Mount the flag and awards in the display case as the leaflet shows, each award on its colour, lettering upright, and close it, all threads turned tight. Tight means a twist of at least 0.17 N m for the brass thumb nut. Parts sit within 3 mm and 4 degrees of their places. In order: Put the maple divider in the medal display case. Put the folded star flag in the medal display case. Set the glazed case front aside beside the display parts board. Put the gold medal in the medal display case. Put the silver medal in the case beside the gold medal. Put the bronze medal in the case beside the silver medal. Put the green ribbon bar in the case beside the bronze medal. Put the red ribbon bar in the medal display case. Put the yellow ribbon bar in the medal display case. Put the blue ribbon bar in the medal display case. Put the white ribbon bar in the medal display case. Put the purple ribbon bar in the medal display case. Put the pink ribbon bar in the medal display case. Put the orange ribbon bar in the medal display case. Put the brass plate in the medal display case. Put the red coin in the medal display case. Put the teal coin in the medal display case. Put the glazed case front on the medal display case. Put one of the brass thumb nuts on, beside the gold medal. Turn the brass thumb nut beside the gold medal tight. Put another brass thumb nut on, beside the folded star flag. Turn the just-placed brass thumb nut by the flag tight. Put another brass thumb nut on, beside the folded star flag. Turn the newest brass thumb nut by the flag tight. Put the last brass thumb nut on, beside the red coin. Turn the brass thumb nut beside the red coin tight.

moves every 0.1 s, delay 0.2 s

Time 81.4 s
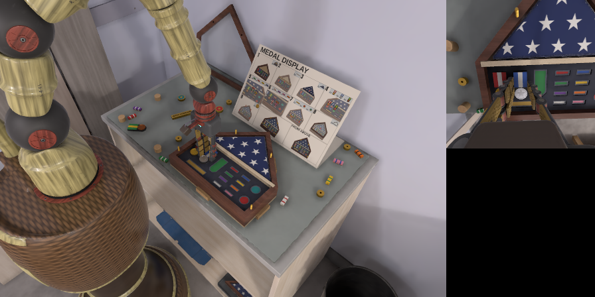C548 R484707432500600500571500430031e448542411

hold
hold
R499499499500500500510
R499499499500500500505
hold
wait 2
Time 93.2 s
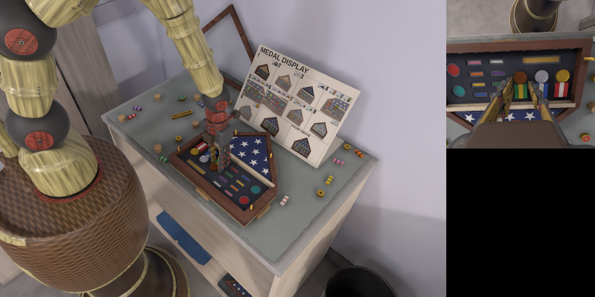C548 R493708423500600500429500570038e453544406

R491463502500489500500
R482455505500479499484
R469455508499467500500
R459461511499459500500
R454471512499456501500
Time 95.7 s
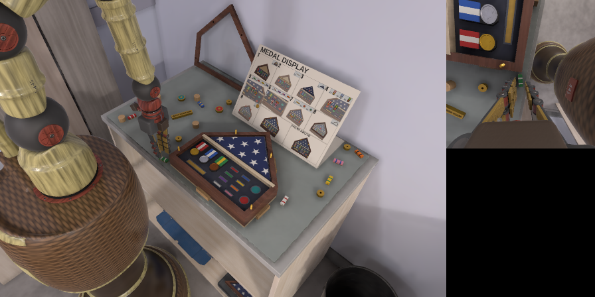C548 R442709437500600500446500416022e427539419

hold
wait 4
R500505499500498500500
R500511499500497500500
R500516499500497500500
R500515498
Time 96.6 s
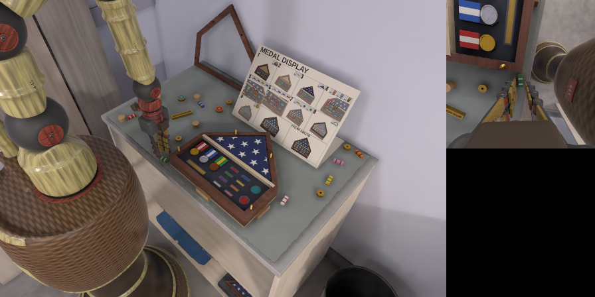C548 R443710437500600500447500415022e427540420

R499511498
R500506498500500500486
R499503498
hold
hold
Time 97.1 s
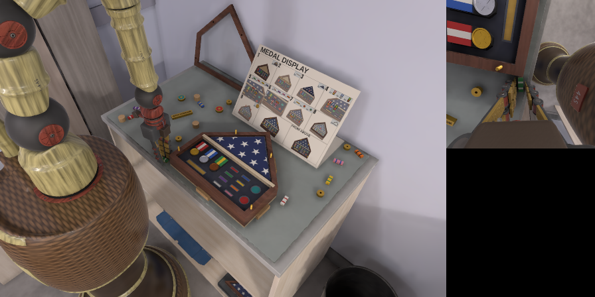C548 R443717437500600500449500414022e431545424

hold
hold
hold
hold
R500497499
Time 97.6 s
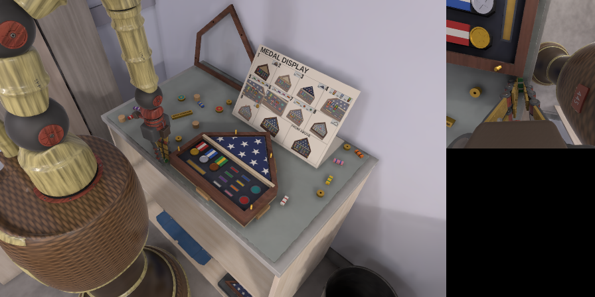C548 R442718437500600499449500414012e431546424

R500490499501500500496
R501479499
R503464497500501500500
R507452496
R518443492499503500500
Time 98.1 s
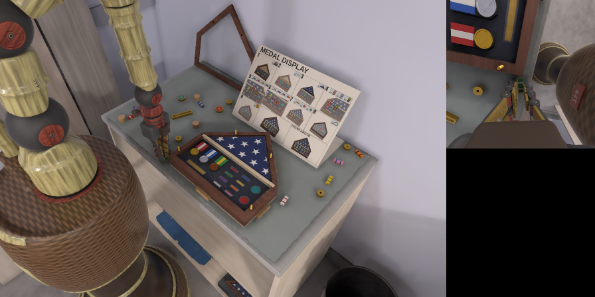C548 R443714437500600500449500414012e430543422

R530442487500504501500
R547455481499506501500
R560473476499507500500
R568494474498507500500
R569509473499507499500
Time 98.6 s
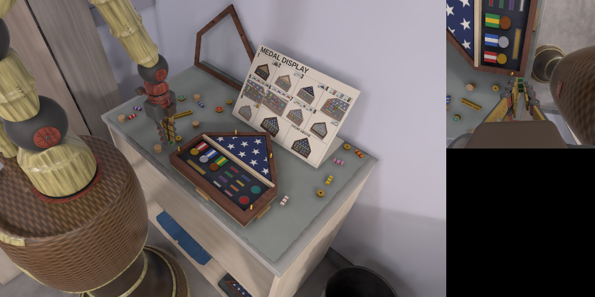C548 R453689432500600501444501417012e419527402

R567521473499507499500
R563527473499507498500
R555528476499506498500
R545527479499505498500
R532521485499505499500
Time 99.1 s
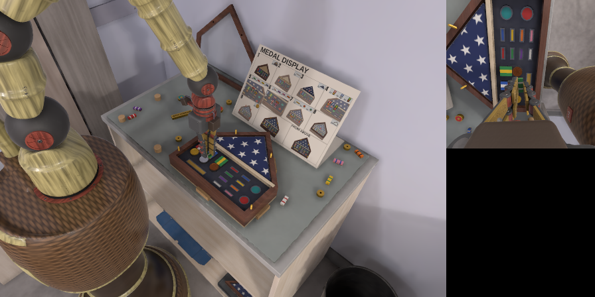C548 R487694420499600501435500424012e440534400

R521515490
R510507495
R502502498500501499500
hold
hold
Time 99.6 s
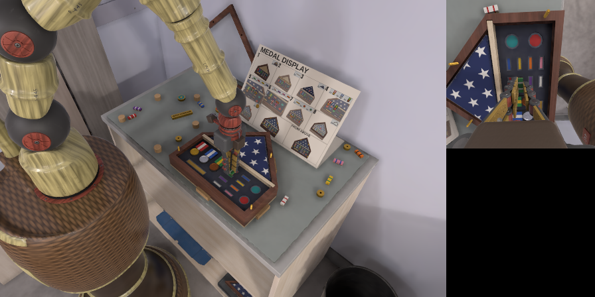C548 R502704413499600500430499429012e454543398

hold
hold
hold
R498498501
hold
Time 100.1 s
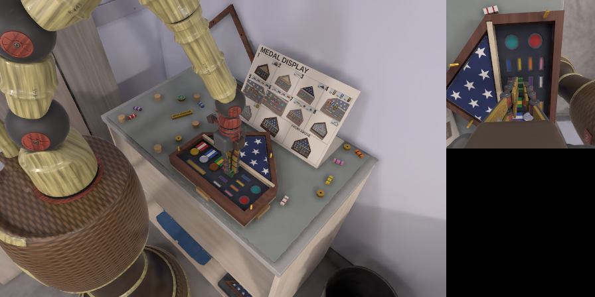C548 R502704413500600500429500429012e455543398

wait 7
R498498500
hold
R498498499
hold
hold
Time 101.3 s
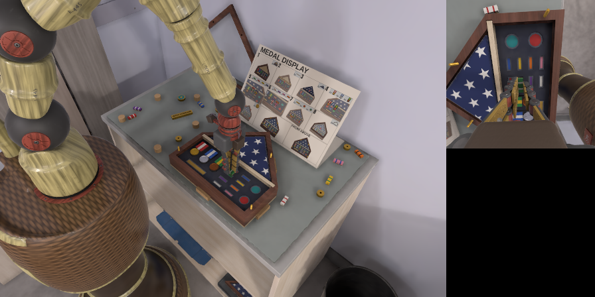C548 R502704413500600500429500429012e454543398

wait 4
R498500501
R497502502
R497505501
R498507500
R499506500500499500500
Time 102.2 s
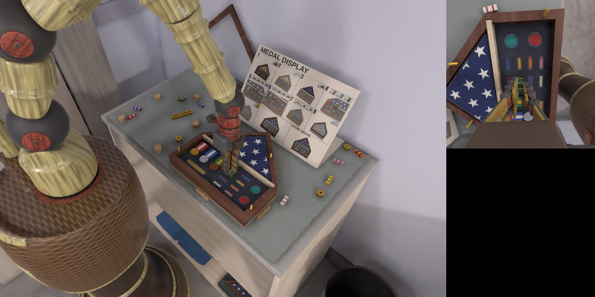C548 R502704413500600500429500429012e455543399

R499504500
R498502500
R498501499
R498500500
hold
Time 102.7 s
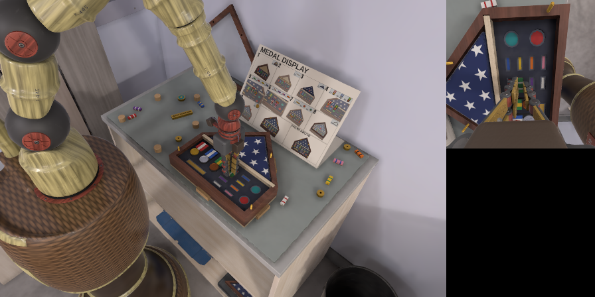C548 R502707414500600500430500429012e457546399

hold
R499499500500500500510
R499499500500500500506
hold
hold
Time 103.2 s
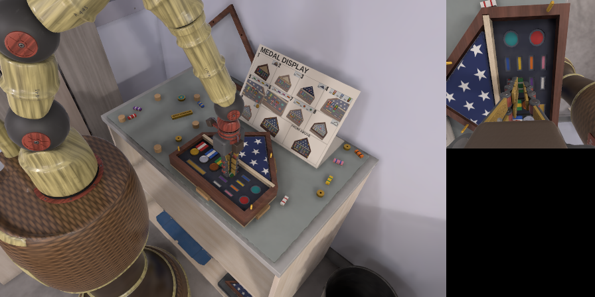C548 R502708414500600500430500429012e457546400

hold
hold
R498494500
R497487500
R492480505500497499500
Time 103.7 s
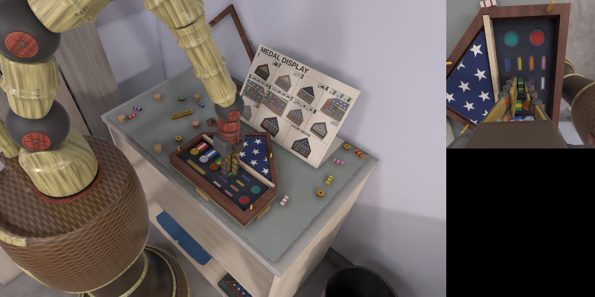C548 R502708414500600500430500429018e457546400

R482475514500491500500
R468476525500484500503
R457481534500479500500
R449488540500478500500
R446493542500478501500
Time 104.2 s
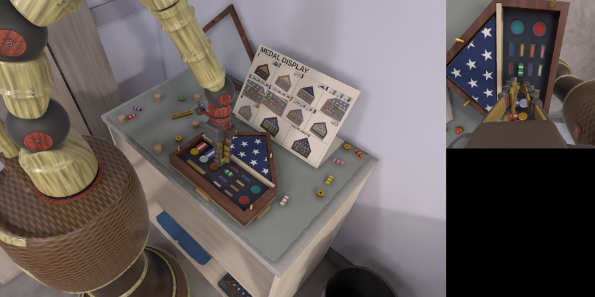C548 R493698421500600500442500419018e448539401

R445496543500479501500
R445498542501479501500
R445500542501480501500
R445501542501480501500
R446502543501480501500
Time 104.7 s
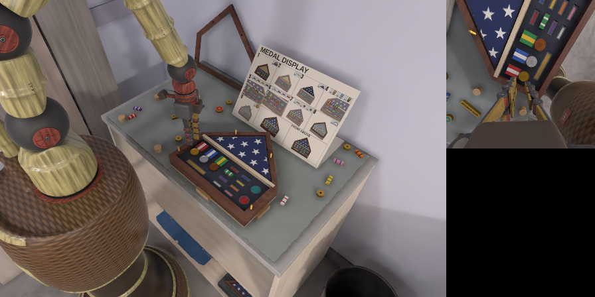C548 R467696442501600499475499403021e432534411

R446503542501480502500
R446505542501481502500
R446506542501481502500
R446507542501480501500
R446508541501479501500
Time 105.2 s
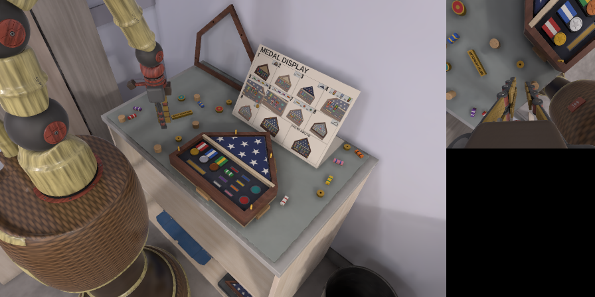C548 R443698462501600499506499400021e419535424

R447510541501479501500
R448511541501479502500
R452512538501479502500
R458513532501480502500
R468514523501483501500
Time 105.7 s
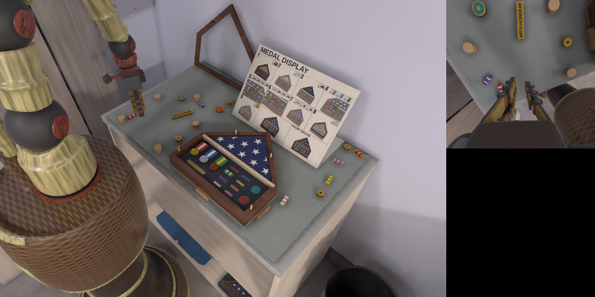C548 R414703486501600499544498410021e406540438

R479513515501489501500
R489509508501494501500
hold
hold
hold
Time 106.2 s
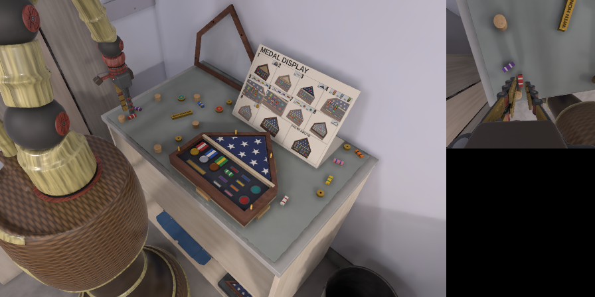C548 R402709496501600499562499422021e398547448

R500499499
hold
R501500499
hold
hold
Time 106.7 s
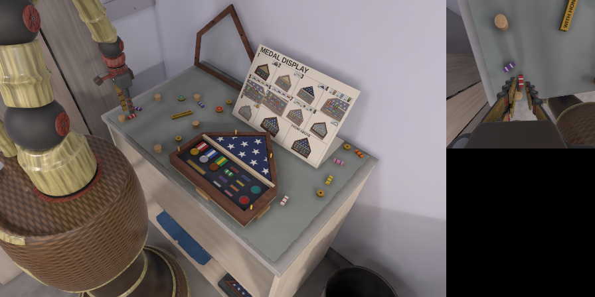C548 R402710496500600500562500421021e398547448

hold
R500498498
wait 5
R500498498
hold
hold
hold
R501498499
hold
hold
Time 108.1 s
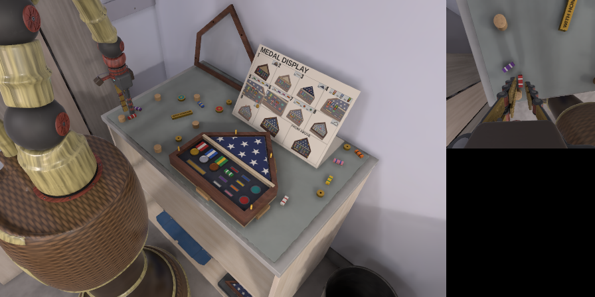C548 R403710495500600500562500421021e398547448

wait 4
R500504498
R499510498
R499515498
R500514499
R500511498
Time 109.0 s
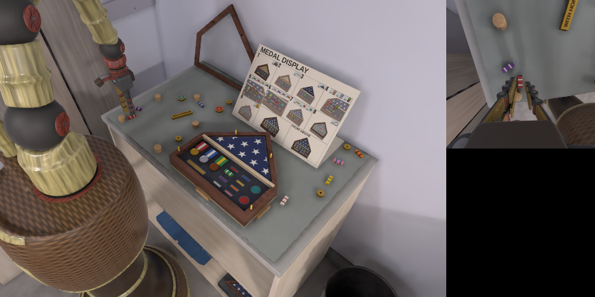C548 R403712495500600500562500421021e399549450

R500507498501500500487
hold
hold
hold
hold
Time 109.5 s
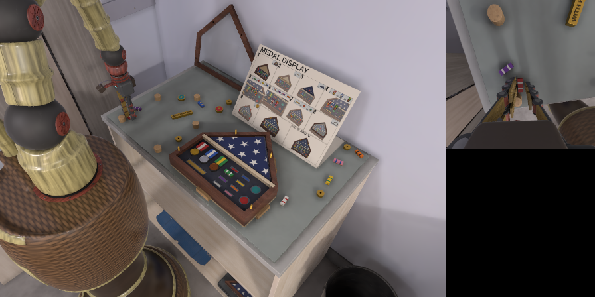C548 R403717495500600500562500421021e399553453

hold
hold
hold
R501497499500500500496
R501491498
R503483497500501500500
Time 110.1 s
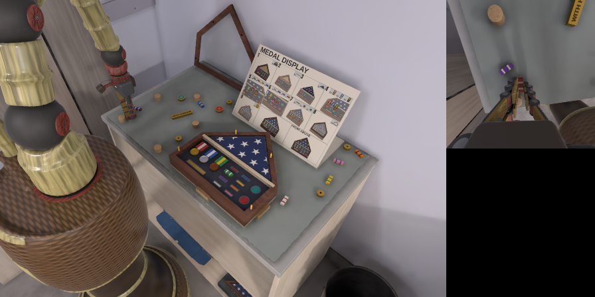C548 R403717495500600500562500421012e399553453

R513476490500507500500
R525473481500513500500
R539475471500518501500
R548478464500521500500
R554483460499522500500
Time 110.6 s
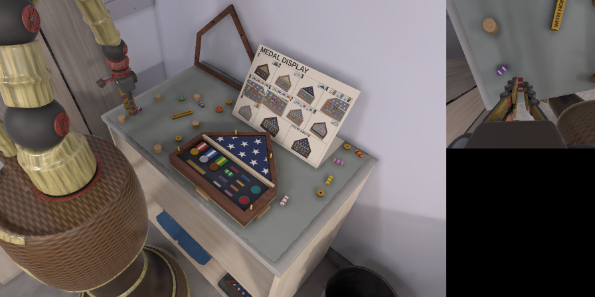C548 R406711493500600500557500418012e402546446

R555486460499521499500
R555489459499521499500
R555491459499520499500
R556493458499520499500
R557493458499519499500
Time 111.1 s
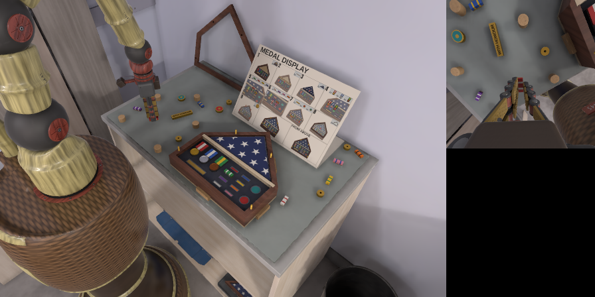C548 R433701473499600501521501402012e415538431

R557494458499519499500
R556495459499520499500
R556497459498520499500
R556498458498520499500
R557500458499520499500
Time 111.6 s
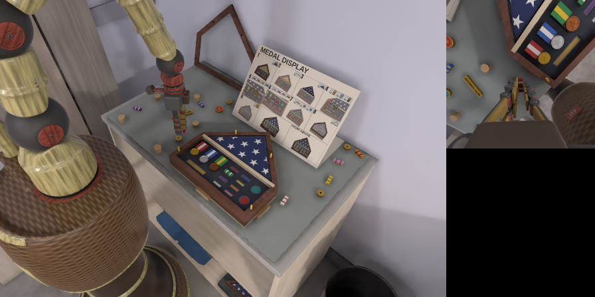C548 R461698452499600502487501401012e429536418

R557500458499520498500
R556502458499521499500
R554504460499522499500
R548506465499521499500
R540508471498519499500
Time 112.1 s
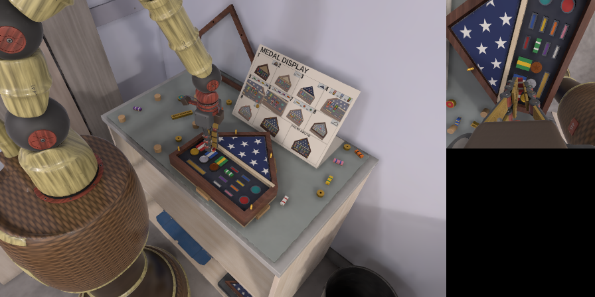C548 R489699432499600501453501411012e444539407

R528509479499514499500
R517510487499509499500
R507506494
hold
R499498501500500499500
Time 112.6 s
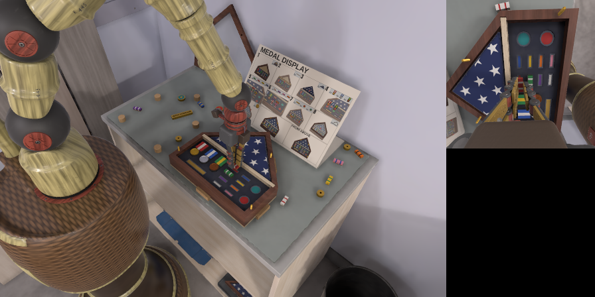C548 R507703418499600501430500428012e456545401

hold
hold
hold
hold
R498499500
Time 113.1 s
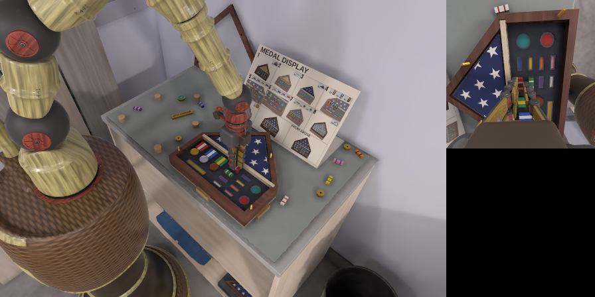C548 R507704418500600500430500429012e456545401

R497499501
hold
hold
hold
hold
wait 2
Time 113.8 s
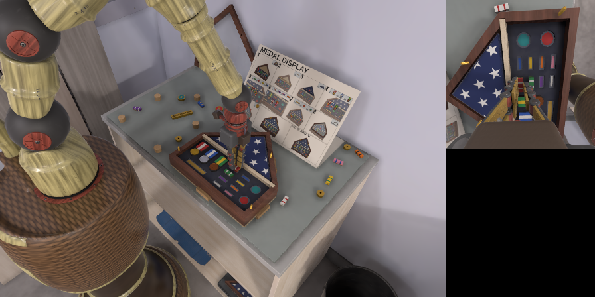C548 R507704418500600500430500429012e456545401

R498500500
R498502500
R498503500
R498503500
R498504500
R498504500
R498502500
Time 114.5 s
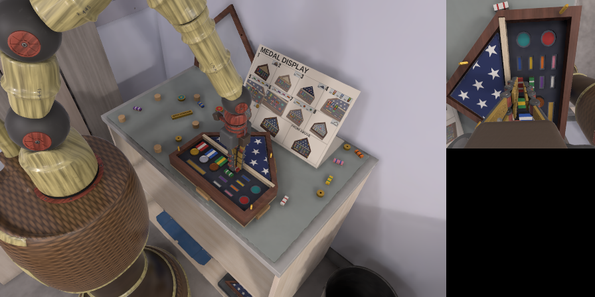C548 R507706418500600500430500429012e457546401

R499501500
hold
hold
hold
R498499500500500500510
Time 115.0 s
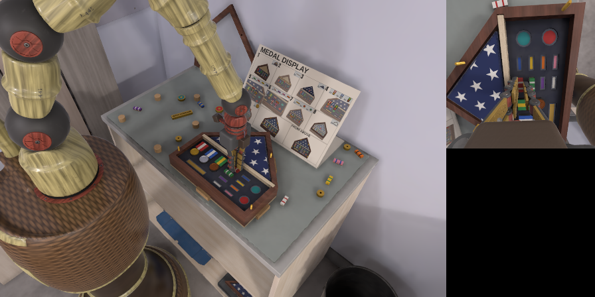C548 R507708418500600500430500429012e458548402

R498499500500500500504
hold
hold
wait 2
R500493500
R501485499
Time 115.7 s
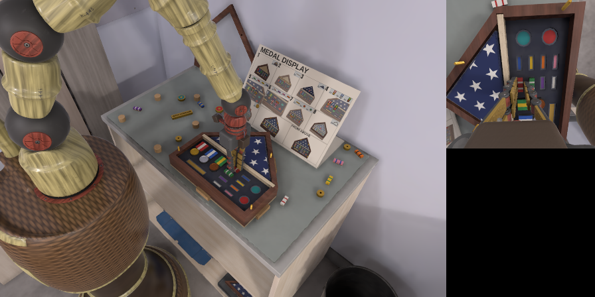C548 R507708418500600500430500429016e458548402

R512480499500507500500
R529481498500518500500
R549485498500528500505
R563490496500533500500
R570495496500533500500
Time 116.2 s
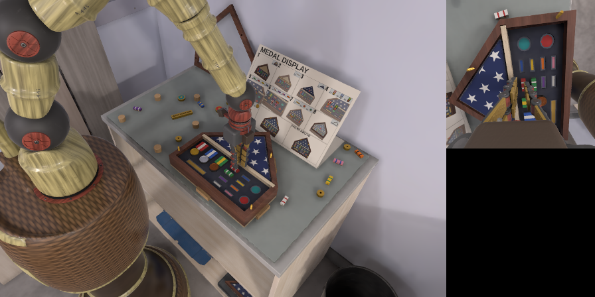C548 R512702418500600500422500437016e457546400

R572498496500532500500
R571500496500532499500
R571502496500532498500
R570505496500532498500
R571508496500532499500
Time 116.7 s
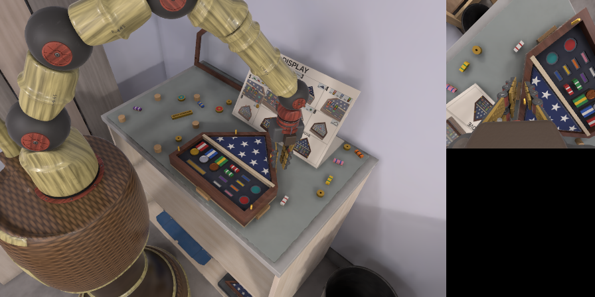C548 R543700416498600500401498483020e474558399

R566511496500532499500
R558513497500530498500
R543514498500525498500
R526513499500517498500
R512510500500509498500
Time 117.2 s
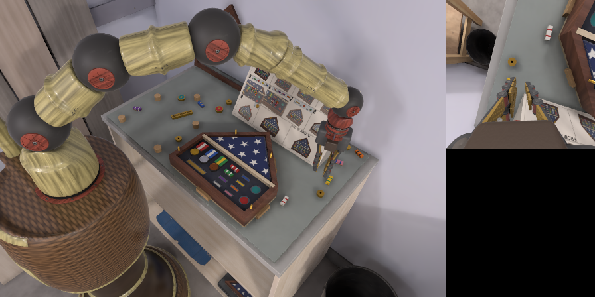C548 R581705413498600500410498543021e492583397

R503504500
hold
R498498500500500499500
hold
hold
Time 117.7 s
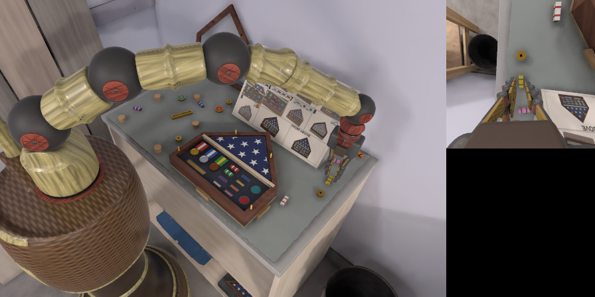C548 R589709413500600500418500557021e497592397

hold
hold
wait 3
R498497500
hold
hold
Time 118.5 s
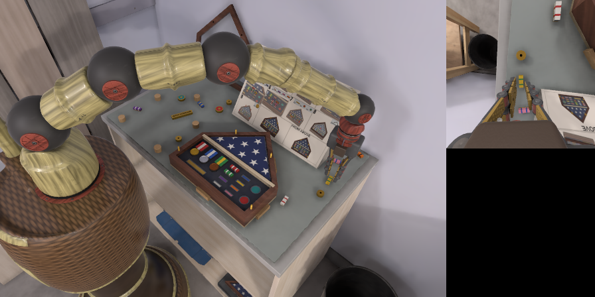C548 R589710413500600500418500557021e497592397

hold
R497504500
R496510500
R496515500
R497514500
R498511500
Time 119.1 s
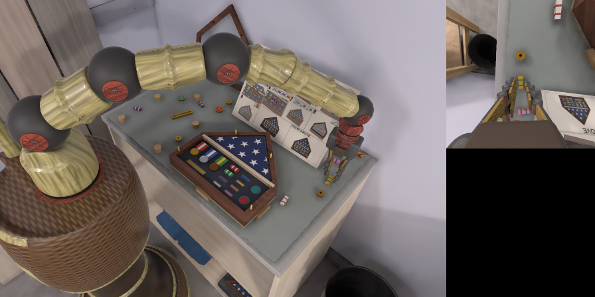C548 R589712413500600500418500557021e497593397

R498507499500500500487
hold
hold
R498497500
hold
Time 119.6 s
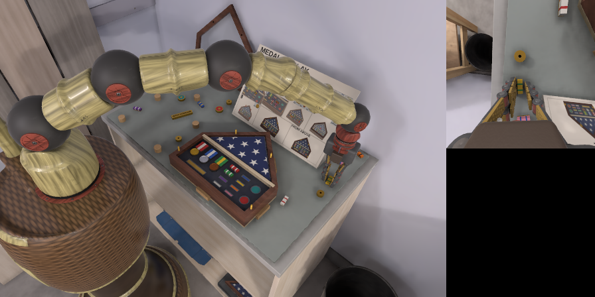C548 R589718413500600500418500557021e498597398

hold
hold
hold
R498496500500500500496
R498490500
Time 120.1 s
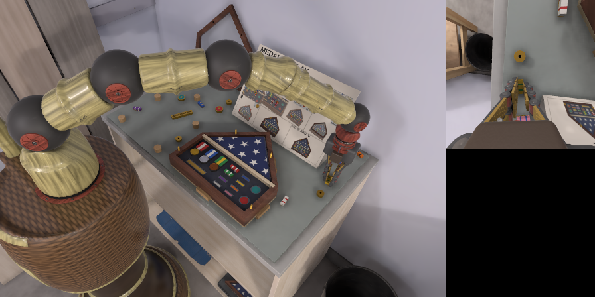C548 R589717413500600500418500557012e498597398

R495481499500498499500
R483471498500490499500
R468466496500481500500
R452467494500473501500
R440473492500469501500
